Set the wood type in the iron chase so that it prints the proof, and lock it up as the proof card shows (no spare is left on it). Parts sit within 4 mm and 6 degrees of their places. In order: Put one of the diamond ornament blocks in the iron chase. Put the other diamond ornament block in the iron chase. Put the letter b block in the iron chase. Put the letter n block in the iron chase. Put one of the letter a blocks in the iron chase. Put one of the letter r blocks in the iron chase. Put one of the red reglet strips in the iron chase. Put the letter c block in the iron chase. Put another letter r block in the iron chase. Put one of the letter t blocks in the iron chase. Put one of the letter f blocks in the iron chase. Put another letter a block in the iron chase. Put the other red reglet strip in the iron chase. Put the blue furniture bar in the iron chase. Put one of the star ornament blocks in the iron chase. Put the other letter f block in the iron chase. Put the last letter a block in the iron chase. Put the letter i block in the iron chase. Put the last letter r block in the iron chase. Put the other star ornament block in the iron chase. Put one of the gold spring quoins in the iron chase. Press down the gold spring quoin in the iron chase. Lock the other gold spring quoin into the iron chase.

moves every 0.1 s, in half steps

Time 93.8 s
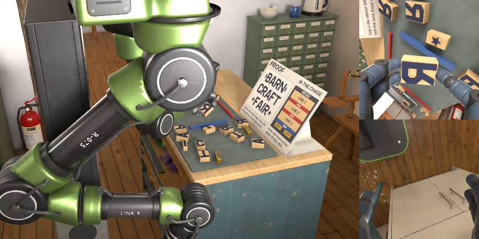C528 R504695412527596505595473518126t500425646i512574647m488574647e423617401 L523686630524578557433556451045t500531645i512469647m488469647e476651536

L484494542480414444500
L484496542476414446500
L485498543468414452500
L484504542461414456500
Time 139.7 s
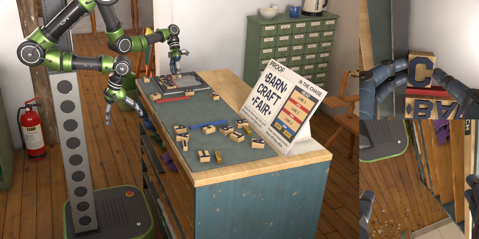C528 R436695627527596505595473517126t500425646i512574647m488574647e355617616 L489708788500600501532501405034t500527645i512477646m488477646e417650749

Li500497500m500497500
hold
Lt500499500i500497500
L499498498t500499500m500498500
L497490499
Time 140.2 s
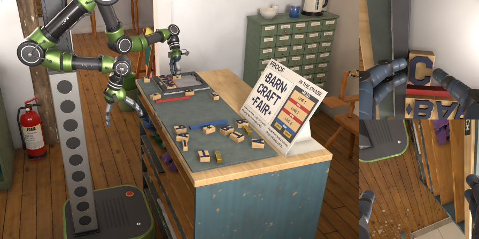C528 R436695627527596505595473517126t500425646i512574647m488574647e355617616 L489708788500600501532500405037t500528645i512474646m488475646e417650749

L498482501
L497466502t500501500m500498500
L498456501502500499500t500501501
L499456496503500493500i500499501m500499501
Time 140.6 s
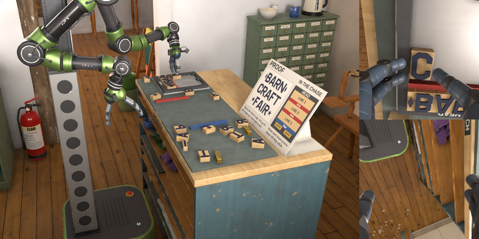C528 R436695627527596505595473517126t500425646i512574647m488574647e355617616 L489703788500600501532501405039t500528645i512473646m488472646e417651749

L505462489505500489500t500501501
L510468482507500486500
L517470475509500485500
L525472465507500486500
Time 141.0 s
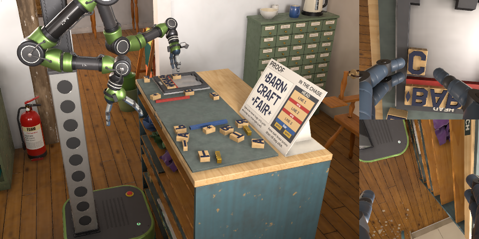C528 R436695627527596505595473517126t500425646i512574647m488574647e355617616 L490697786508600505532502405040t500529646i512472647m488472647e414652746

L529472457506500484500
L532472450507500481500
L531472449509502477500
L532472450510508475500
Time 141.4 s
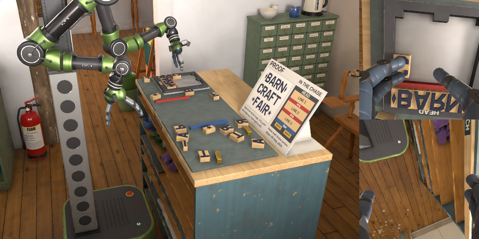C528 R436695627527596505595473517126t500425646i512574647m488574647e355617616 L496693779518598509532503405040t500529646i512472647m488472647e411653742

L532474450511518476500
L532478450516536477500
L534484449522554478500
L535486451532574479500
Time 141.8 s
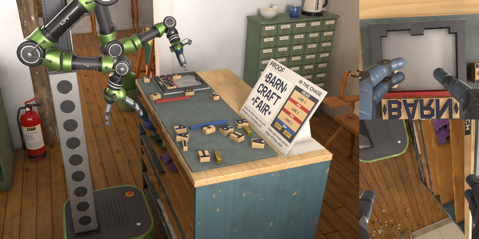C528 R436695627527596505595473517126t500425646i512574647m488574647e355617616 L501689771531594513520507402040t500529646i512472647m488472647e408654738

L533488452542588480500
L532488450550596481500
L531488449556596483500
L529490450557596484500
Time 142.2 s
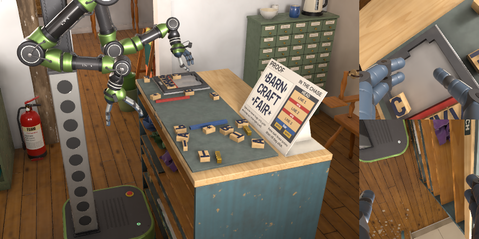C528 R436695627527596505595473517126t500425646i512574647m488574647e355617616 L508687762551585515467536413040t500529646i512472647m488472647e408654736

L529492450559594488500
L529494450561592494500
L532496450562590500500
L535498451563588504500
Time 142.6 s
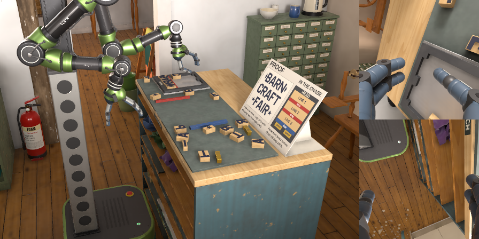C528 R436695627527596505595473517126t500425646i512574647m488574647e355617616 L514685754563577512433562459040t500529646i512472647m488472647e409654735

L537498451563588509500
L537498451562588514500
L537500451560590523500
L537504451558590529500
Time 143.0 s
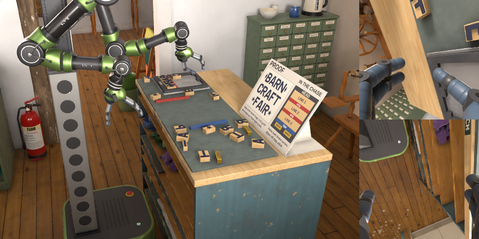C528 R436695627527596505595473517126t500425646i512574647m488574647e355617616 L520685745563578507423560522040t500529646i512472647m488472647e416653732

L537506451554592534500
L537508451551594538500
L536506453549598537500
L536508453546600537500
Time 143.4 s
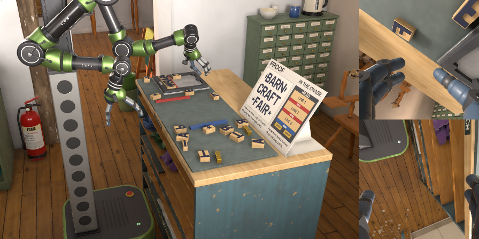C528 R436696627527596505595473517126t500425646i512574647m488574647e355617616 L527687737547588501442530576040t500529646i512472647m488472647e426650729

L536510453542602535500
L534512454537604531500
L533514452533606528500
L532516455529606526500
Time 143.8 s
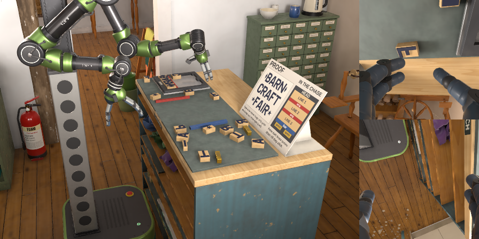C528 R436696627527596505595473517126t500425646i512574647m488574647e355617616 L532689729529596499495502600040t500529646i512472647m488472647e433647725

L534518454525608524500
L534520454523608521500
L534522454519610518500
L534520454515610516500
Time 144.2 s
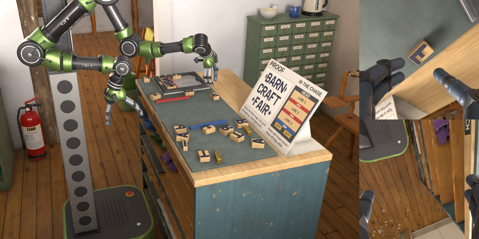C528 R436696627527596505595473517126t500425646i512574647m488574647e355617616 L538693721514599500556492583040t500529646i512472647m488472647e436645723

L532520455512606514500
L531522460507594514500
L527522468504578514500
L521522477502556513500
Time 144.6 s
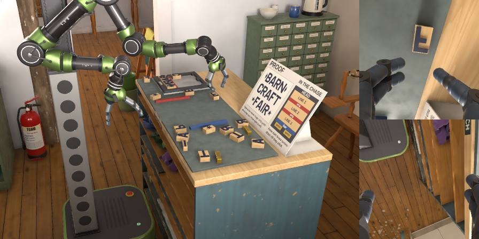C528 R436696627527596505595473517126t500425646i512574647m488574647e355617616 L543696714505600501590495543040t500529646i512472647m488472647e440643723

L512520485501536509500
L506512494499520506500
hold
hold
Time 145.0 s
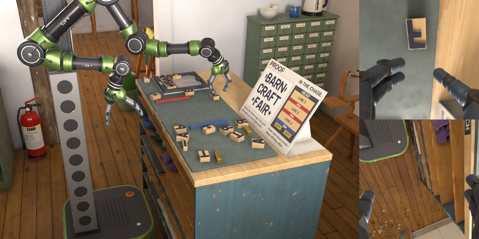C528 R436696627526596505595473517126t500425646i512574647m488574647e355617616 L545700712499600501597500523040t500529646i512472647m488472647e443642723

hold
hold
hold
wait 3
B500499500
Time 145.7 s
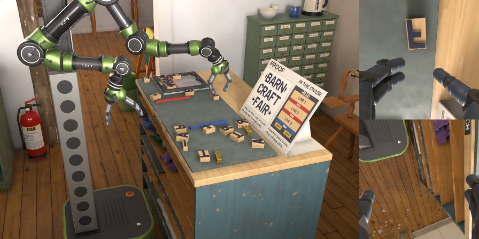C528 R436696627527596505595473517126t500425646i512574647m488574647e355617616 L545700712499600500597501522040t500529646i512472647m488472647e443642723

B500493500
B500483500
L498500497 B499472500
B499462500
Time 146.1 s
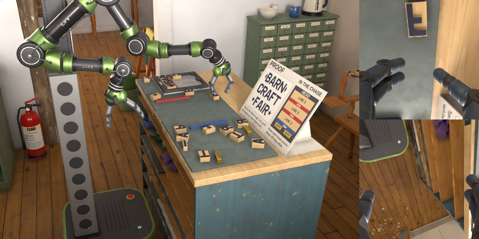C528 R438695619527596505595473518126t500425646i512574647m488574647e357617610 L547700704499600500597501522040t500529646i512472647m488472647e445642716

B499454500
B499447500
L499498498 B499443500
B499441500
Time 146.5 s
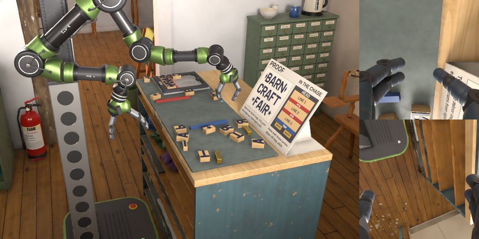C528 R445696595527596505595473517126t500425646i512574647m488574647e363618588 L554700680499600500597501522040t500529646i512472647m488472647e451642695

B499441500
B499443500
B499448500
B499454500
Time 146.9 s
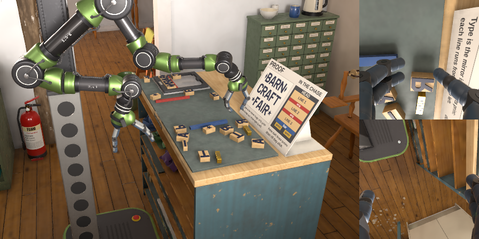C528 R452696571526596505595473517126t500425646i512574647m488574647e370617564 L561700657499600501597501522040t500529646i512472647m488472647e458642671

B500462500
B500471500
B500482500
B500493500
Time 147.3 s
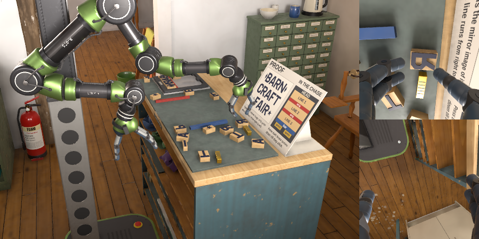C528 R455696560526596506595473517126t500425646i512574647m488574647e374617550 L564700646499600501597501522040t500529646i512472647m488472647e462642658

hold
hold
hold
hold
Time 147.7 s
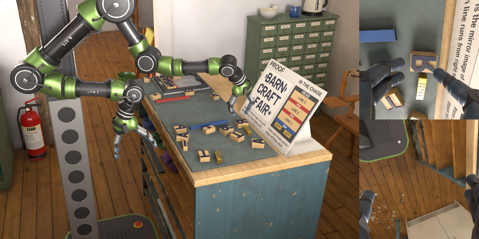C528 R455695562527596505595473517126t500425646i512574647m488574647e374617551 L564700647499600500597501522040t500529646i512472647m488472647e462642658

hold
hold
hold
hold
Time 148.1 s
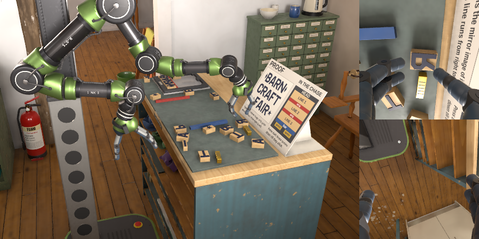C528 R455696561526596505595473517126t500425646i512574647m488574647e374617551 L564700646499600501597501522040t500529646i512472647m488472647e462642658

hold
L498506501
L499512498
hold
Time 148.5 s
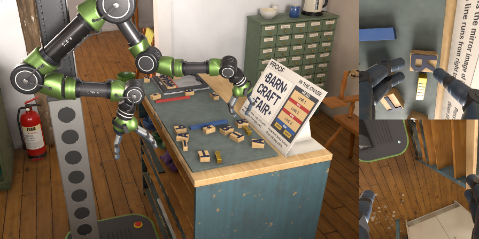C528 R455696562527596505595473517126t500425646i512574647m488574647e374617551 L564701647499600500597501522040t500529646i512472647m488472647e462642658

hold
hold
L498500501
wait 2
L507502500500498500500t500508500i500492500m500492500
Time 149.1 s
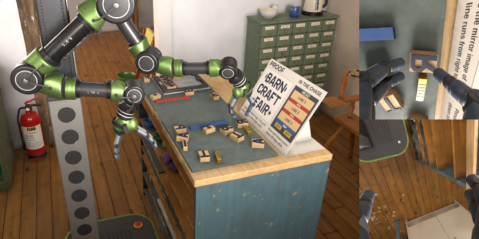C528 R455696562527596505595473517126t500425646i512574647m488574647e374617551 L564702647499600500597501522041t500529646i512472647m488472647e462642658

L513508498499496498500t500509500i500491500m500491500
L513518498m500492500
L504528499
L499534503
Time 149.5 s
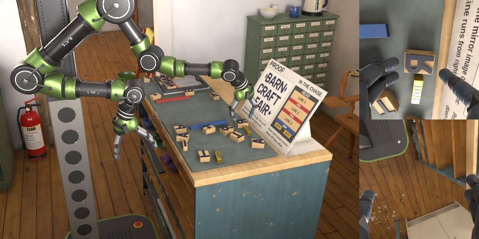C528 R455696562526596505595473517126t500425646i512574647m488574647e374617551 L566705646500600500597500524058t500538646i512463647m488463647e465640657

L497536502t500501500i500499500
L497532502
L497524499
L497514499
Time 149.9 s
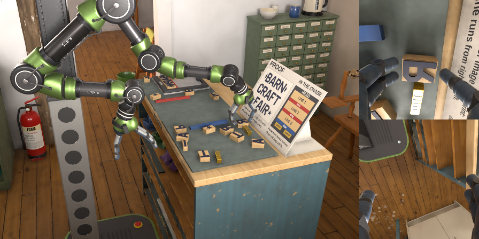C528 R455696562527596505595473517126t500425646i512574647m488574647e374617551 L566710647500600500597500524058t500538646i512463647m488463647e465640657

L497508499
hold
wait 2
Lt500496500i500504500m500504500
Lt500495500i500505500m500505500
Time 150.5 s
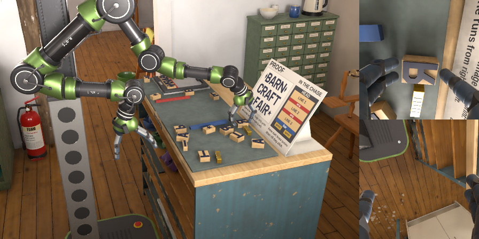C528 R455696562526596505595473517126t500425646i512574647m488574647e374617551 L566711646500600500597500524057t500538646i512464647m488464647e465640657

Lt500495500i500505500m500505500
Lt500495500i500505500m500505500
Lt500495500i500505500m500506500
Lt500499500i500501500m500501500
Lt500495499i500503499m500503499
Lt500491497i500507498m500506498
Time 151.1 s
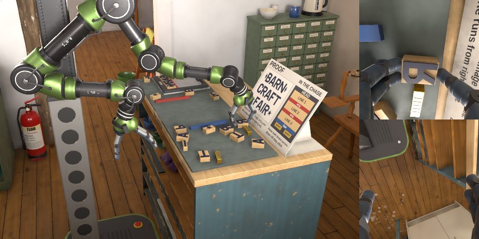C528 R455696562527596505595473517126t500425646i512574647m488574647e374617551 L566711646500600500597500524048t500533646i512468647m488468647e465640657

Lt500488497i500509498m500509498
L498490501
L498478501i500509498m500510498
L498462501
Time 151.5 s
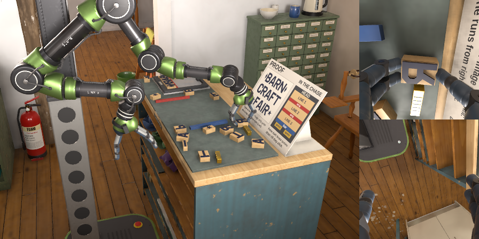C528 R455696562526596505595473517126t500425646i512574647m488574647e374617551 L566710647500600500597500524046t500531645i512469647m488469647e465640657

L497450502500498500500
L494454506500492500500
L491464511500484500500
L487472523501470497500
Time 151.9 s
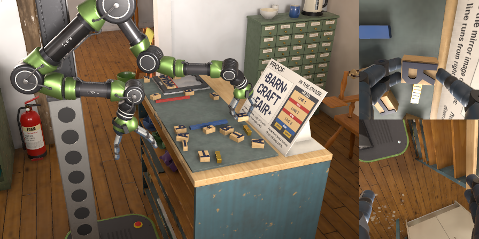C528 R455696562526596505595473517126t500425646i512574647m488574647e374617551 L566703647500600500596500528045t500531645i512469646m488469647e464641658

L480474535499454496500
L471476550498432494500
L463476560497416492500
L457478566495406489500
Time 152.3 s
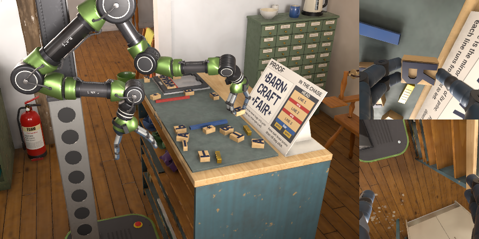C528 R455696562526596505595473517126t500425646i512574647m488574647e374617551 L562699655503600499581498559045t500531645i512469646m488469647e460643659

L457478569493402486500
L458480571492400484500
L457480574492400484500
L457480574489402483500
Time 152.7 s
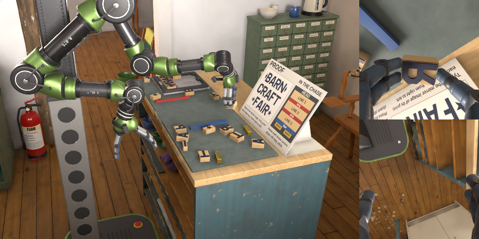C528 R455696562527596505595473517126t500425646i512574647m488574647e374617551 L555695667513599499534497594045t500531645i512469646m488469647e456645661

L457480574489402483500
L456480572485402481500
L454482571483402478500
L454486571481404474500
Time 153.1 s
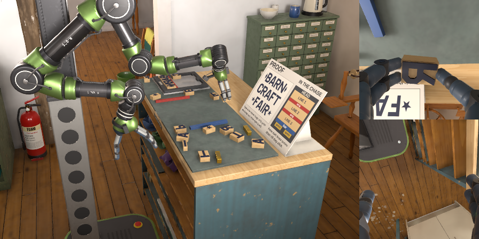C528 R455696562526596505595473517126t500425646i512574647m488574647e374617551 L548692679525597501477505597045t500531645i512469646m488469647e452647665

L455488570480404473500
L457488569476406468500
L458488571474408464500
L456488572472410461500
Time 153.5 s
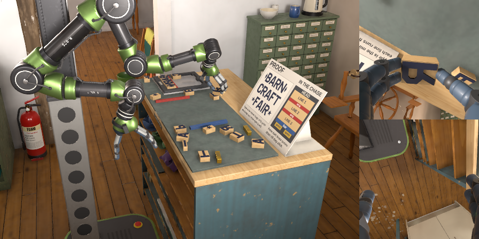C528 R455696562527596505595473517126t500425646i512574647m488574647e374617551 L542690690539592506436522574045t500531645i512469646m488469647e446650668

L455488573471410459500
L454486571468412459500
L455488570466414463500
L457490569462416468500
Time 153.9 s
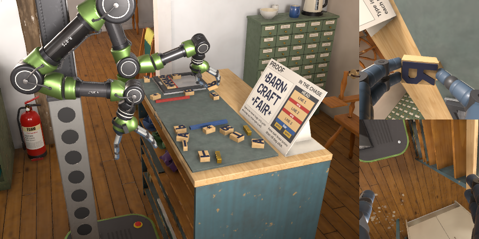C528 R455695562527596505595473517126t500425646i512574647m488574647e374617551 L534688704556581516417553521045t500531645i512469646m488469647e436652671

L457492569460418471500
L457494569457418475500
L457498569454418478500
L459498568454418480500
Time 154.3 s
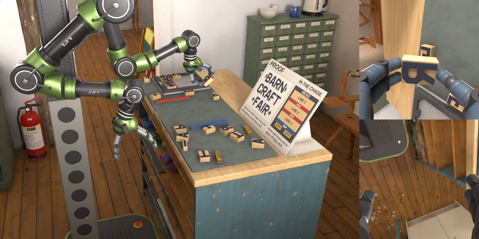C528 R455695562527596505595473517126t500425646i512574647m488574647e374617551 L527687716558577525430563467045t500531645i512469646m488469647e431653673

L460500570453418483500
L461500569453418488500
L461500569451416491500
L462502570449414495500
